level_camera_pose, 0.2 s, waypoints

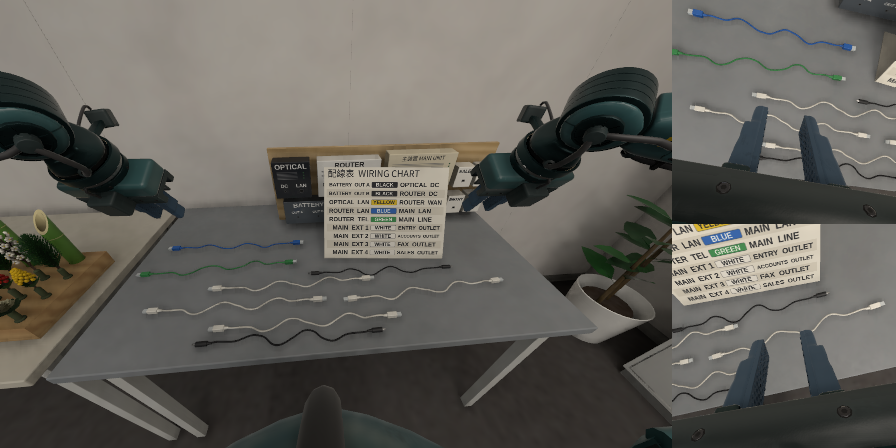R 271 222 363, -2 85 52, 100 -1 4, 30. L -308 224 340, -3 85 53, 100 0 4, 30. Base. Camera 1333, 0 60 80, 100 0 0
R568556341498585552600499504030 L423556335497585553600500504030 B500500500

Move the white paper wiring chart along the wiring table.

B515473489
